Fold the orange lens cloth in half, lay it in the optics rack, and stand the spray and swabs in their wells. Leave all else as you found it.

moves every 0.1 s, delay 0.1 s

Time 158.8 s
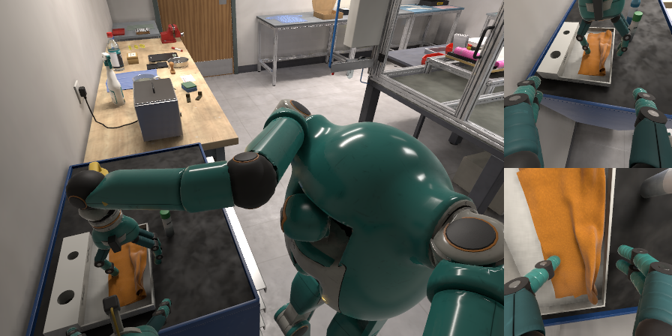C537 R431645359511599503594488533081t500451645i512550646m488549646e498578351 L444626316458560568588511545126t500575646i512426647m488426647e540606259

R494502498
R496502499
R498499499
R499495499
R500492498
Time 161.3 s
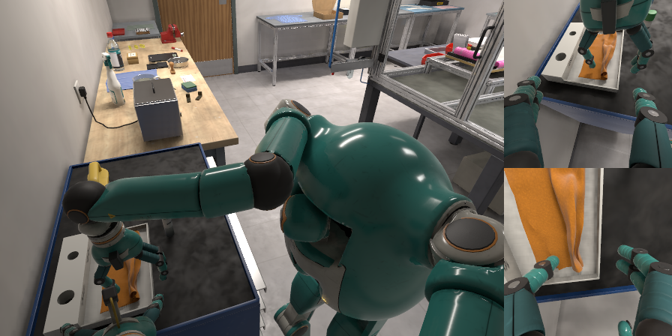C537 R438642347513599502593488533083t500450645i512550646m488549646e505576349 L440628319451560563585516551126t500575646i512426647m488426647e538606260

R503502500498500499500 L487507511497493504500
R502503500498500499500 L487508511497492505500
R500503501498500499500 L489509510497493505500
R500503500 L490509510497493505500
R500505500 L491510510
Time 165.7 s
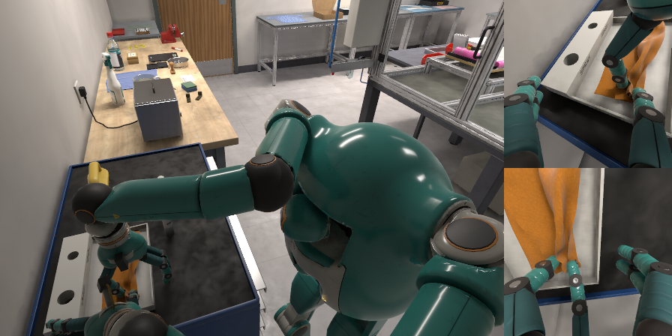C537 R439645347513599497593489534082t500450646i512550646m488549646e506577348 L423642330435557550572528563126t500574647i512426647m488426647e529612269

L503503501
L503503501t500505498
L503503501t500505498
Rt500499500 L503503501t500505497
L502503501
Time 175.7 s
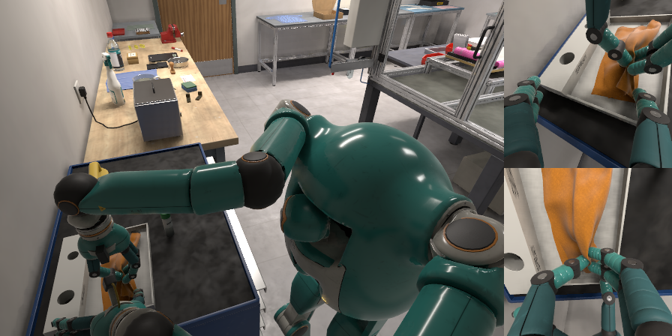C537 R429639348503600501594497534000t500493643i512506645m488506645e502577349 L425642330435557550572528563126t500574646i512426647m488426647e530612268

R495495498 Lt500501500
R496497499 Lt500501499
R497499499
Lt500502499
hold
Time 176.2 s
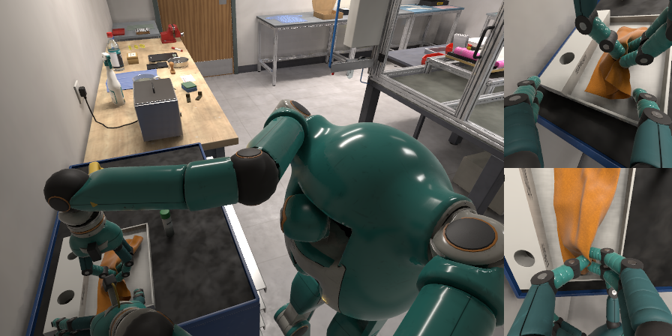C537 R427637347503600501594497534000t500493643i512506645m488506645e499576350 L425643330435557550572528563126t500574645i512426647m488426647e530612268

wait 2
R500499500 L502500498
R500497499 L504496496
R500495499 L505491494498501501500
R499494499501500500500 L504488493m500501500
R499494499 L503490493499500501500t500499501
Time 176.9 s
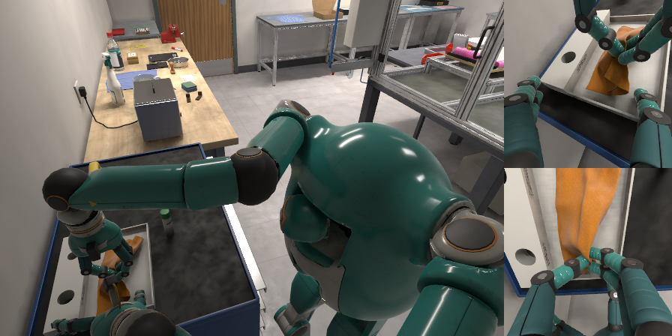C537 R427636347503600501594497534000t500493643i512506645m488506645e500575350 L426641329435558549573529562126t500576645i512426647m488426647e531611266

R499495499 L502491492499500501500t500495501i500504500m500504500
R498496499 L502492493499499502500i500505500m500504500
R498496499 L501493494499497502500t500492500i500508500m500508500e505492495
R498496499 L499495492499496502500t500494500i500501500m500502500
R498496499 L498494492499496503500t500488503i500508502m500509502
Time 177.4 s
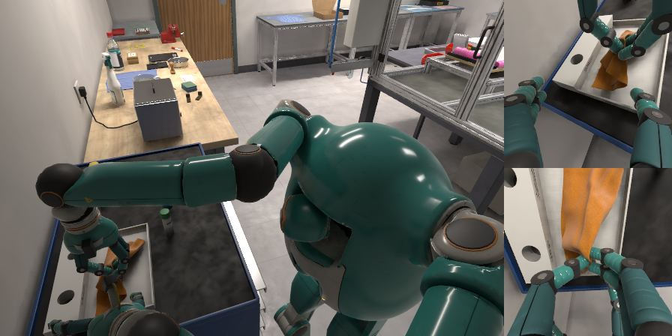C537 R426633346503600502594496534000t500493643i512506645m488506645e499574351 L427636325432557547570532563120t500570646i512432647m488432647e533607263

R498498499 L497497492499497503500t500497499i500505499m500505499
R498498498 L496497491499497503500t500493499i500509499m500509499
R497498498 L495498491499497502500t500495498i500507499m500508499
R498498499 L495499493499497502500t500494499i500510499m500510499
R498499500 L494499495499497502500t500494500i500510500m500504500
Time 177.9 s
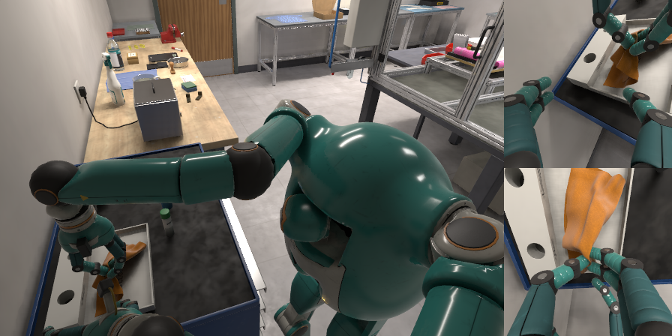C537 R425631346503600502594496534000t500493643i512506645m488506645e497573352 L425633320427554541565537567098t500558646i512442647m488443647e535606262

R498500499 L495500496500498502500t500493500i500504500m500505500
L498500497500499501500t500497500i500502500
Lt500492501i500509500m500512500
L500500500t500501500i500502500m500502500
Lt500499500i500502500m500502500
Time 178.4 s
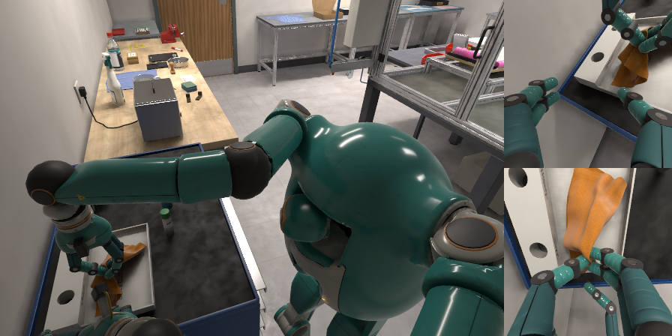C537 R424631345503600502594496534000t500493643i512506645m488506645e497573352 L423633318424552538562539569081t500550646i512452647m488453647e535606262

L498500501t500505499i500493500m500492500
L489502503
R500500500 L481504506
L479506507501500500500t500506500i500493500m500493500
R500500500500501500500 L481506507t500503500i500497500m500497500
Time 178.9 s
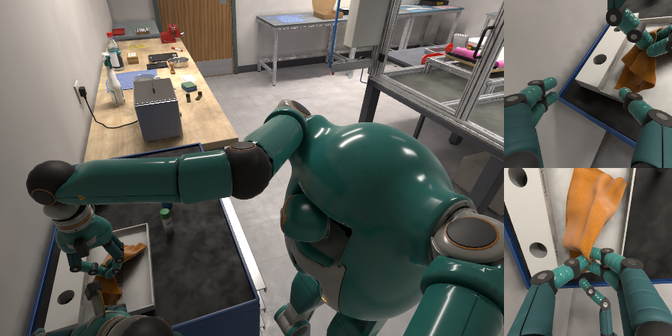C537 R424631345503600502594496534000t500493643i512506645m488506645e497573352 L419634319424553539562539568088t500553646i512448647m488448647e531607265

R500500500 L487507505t500507500i500493500m500493500
L492508504
L496510503
L498512502
R500500500499500500500 L499512502
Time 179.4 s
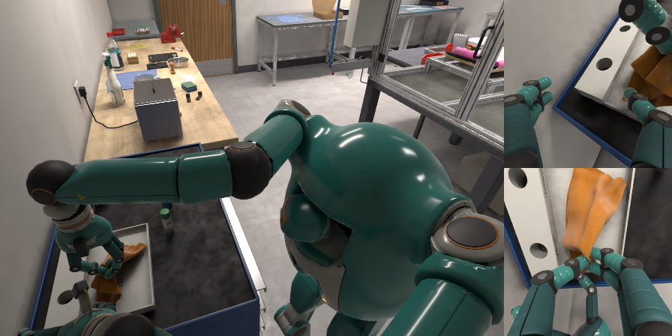C537 R424631345503600502594496533000t500493643i512506645m488506645e497573352 L412638322424552539562538569103t500561646i512441647m488440647e526609271

L499511502
R499500500 L500507501
R498500499 L500504500
R497500498
R496500498
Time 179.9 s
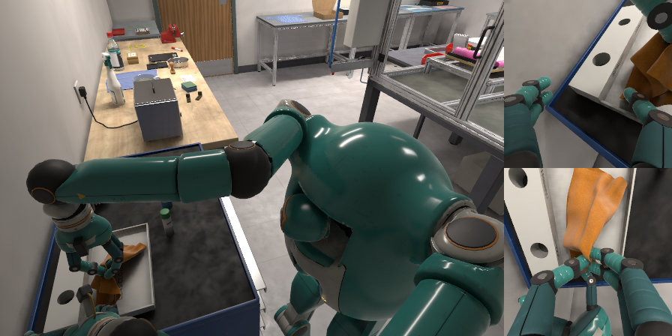C537 R424631345503600501594497533000t500493643i512506645m488506645e496573352 L412642323424552539561538569103t500561646i512440647m488440647e526611272

R495500497 Lt500502500
R494499496
R493499496
R492499496
R491499496 Lt500503499
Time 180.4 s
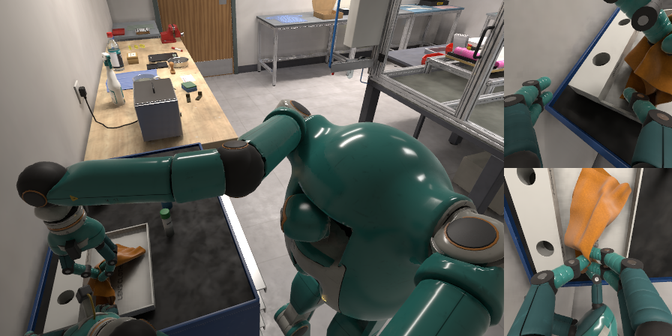C537 R421631343503600501594497533000t500493643i512506645m488506645e493574353 L412642323424552540562537569103t500560646i512440647m488440647e526611272

R491499495
R491499495
R491499495 L500503500499500500500
R494499497
hold
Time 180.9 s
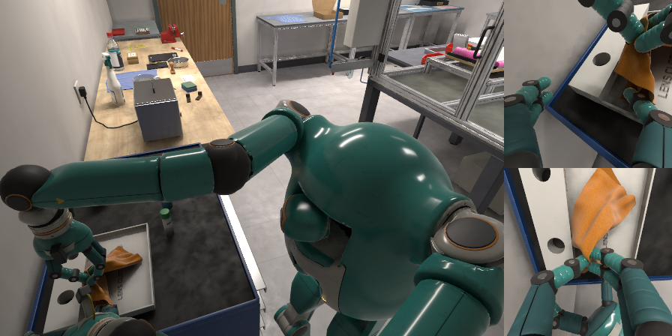C537 R416630341503600501594497533000t500493643i512506645m488506645e487574356 L412642323424552539562537569103t500561645i512440647m488440647e526611272

Lt500503500
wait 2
Lt500504499
L500502499
R499500500 L500500499
R499501501 L501498498
R499502502 L502495498
R500502502 L503493497t500501500
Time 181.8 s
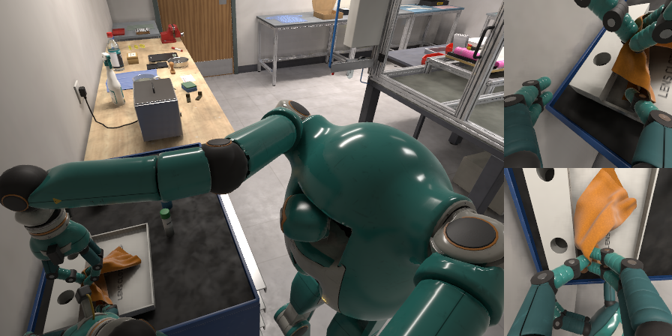C537 R415630341503600501594497533000t500493643i512506645m488506645e487574356 L412642322424552539562537569106t500563645i512440647m488440647e526611272

R500503502 L504492495t500498501
R501504502 L508492493
R501505502 L512491489
R502505502e501498500 L514491487t500499500
R502506503 L514492487t500499500
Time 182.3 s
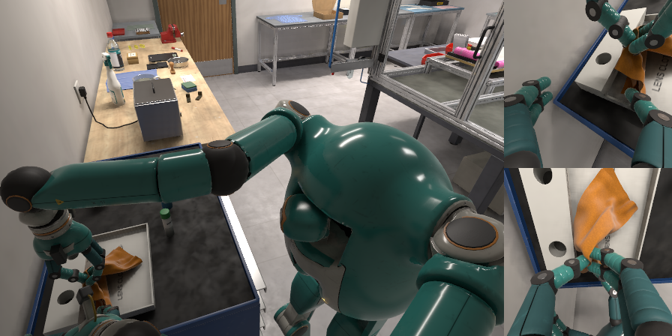C537 R416632342503600501594497533000t500493643i512506645m488506645e487575356 L416637319424552539561538569105t500563646i512440647m488440647e529609267

R502506503 L511495491
R503509503 L505500496
R503508504
R503507504
R503507503 L500500500
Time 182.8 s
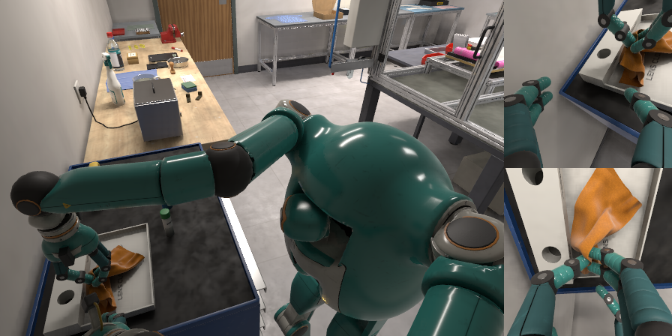C537 R417636344503600501594497533000t500493643i512506645m488506645e489575355 L420635315424552539562538569104t500562646i512440647m488440647e534608264

R503506502
R502505501 L500500500500499500500
hold
hold
hold
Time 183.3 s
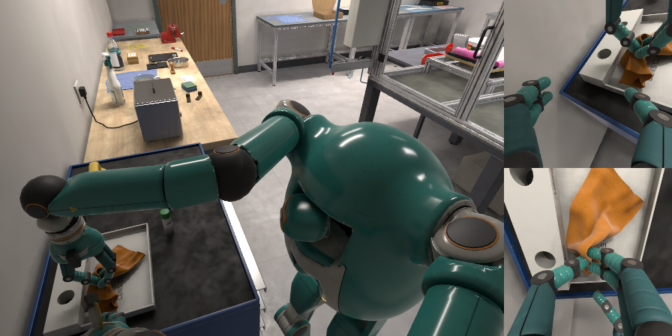C537 R418638345503600501594497533000t500493643i512506645m488506645e490576354 L420635315424552538561538570104t500562646i512440647m488440647e534607264

hold
hold
hold
L500501500
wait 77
L495502504
R500500500500499500500 L490505509
R500500501 L489506511500501500500
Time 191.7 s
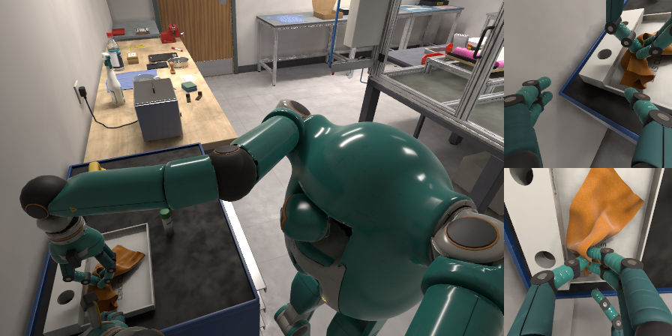C537 R418638345503600501594497533000t500493643i512506645m488506645e490576354 L419636316424552538561538570104t500562646i512440647m488440647e533608264

L490505510
R500499500 L491505509
L492505509
R500500500 L492505510
L493505510
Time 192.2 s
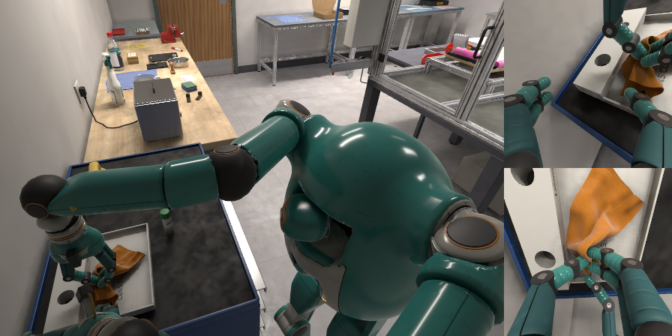C537 R418638345503600501594497534000t500493643i512506645m488506645e490576354 L414639322424552539562538569104t500562646i512440647m488440647e528609270

R500500500500500499500 L495506507
L498507503
L499507502
L499506501
R501501501
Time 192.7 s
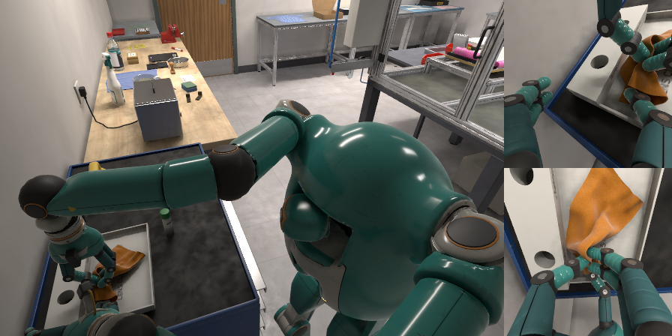C537 R418638345504600501594496534000t500493643i512506645m488506645e490576354 L412642324424552539562538569104t500561646i512440647m488440647e525611273

R503502502
R505502503 L500503500
R507501504
R508502505501500500500
R508503505
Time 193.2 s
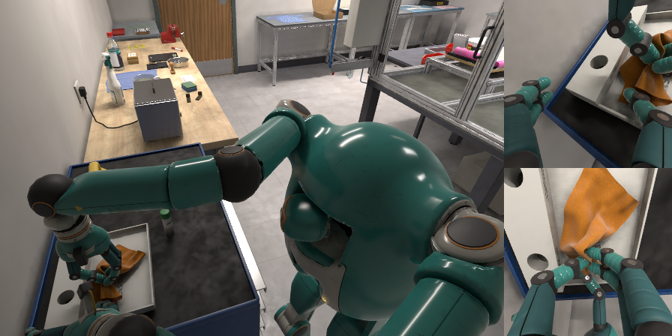C537 R421639347504600501594496534000t500493643i512506645m488506645e492576353 L412642325424552540562537569103t500561646i512440647m488440647e525611273

R507503504 Lt500502500
R506502502
R504503502
R504504502 Lt500503499
R504505502
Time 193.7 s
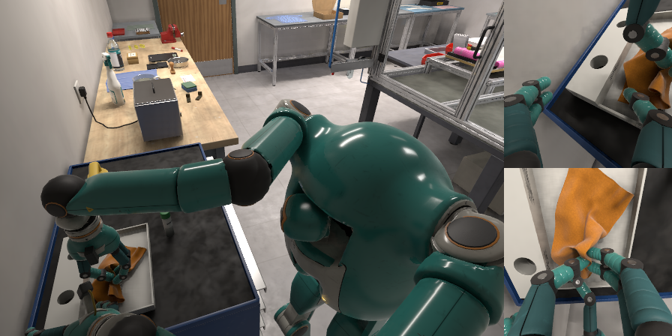C537 R425641348504600502594496534000t500493643i512506645m488506645e496577351 L412642325424552540562537569103t500561646i512440647m488440647e525611273

R504504502
R504505502
R503505501
hold
R501501500 Lt500503500
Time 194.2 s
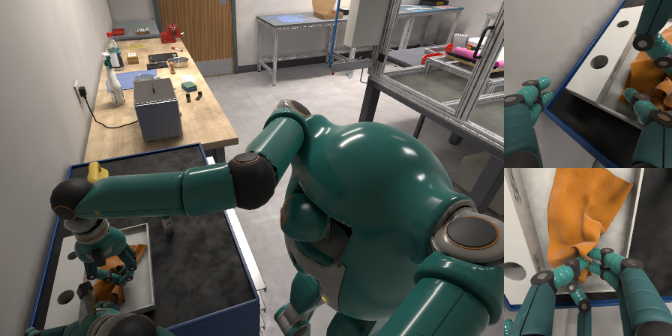C537 R427643349504600502594496534000t500493643i512506645m488506645e499578350 L412642325424552539562537569104t500561645i512440647m488440647e525611273

hold
R500500500
hold
hold
Lt500504499
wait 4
R500501500t500504499i500496499m500497499
Rt500499500i500501500m500502500
R501502500499500500500t500494502i500506501m500506501
R501501501499500501500t500492502i500508501m500508501
